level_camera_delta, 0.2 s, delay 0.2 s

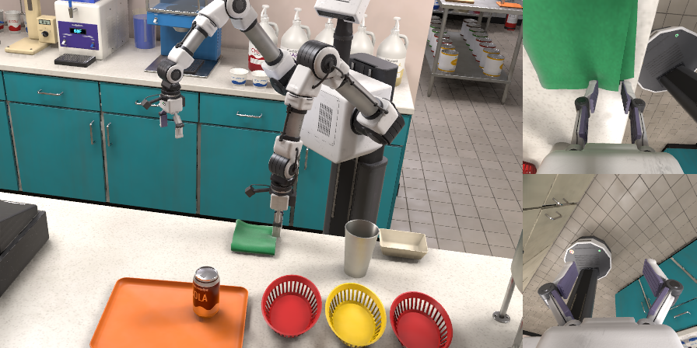R -262 854 1880, 0 100 0, -59 0 80, 96. L 108 993 1522, -1 100 0, 12 0 99, 36. Camera 1904, 3 47 88, 100 -6 0

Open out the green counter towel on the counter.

R500500500500500500500 L500507501
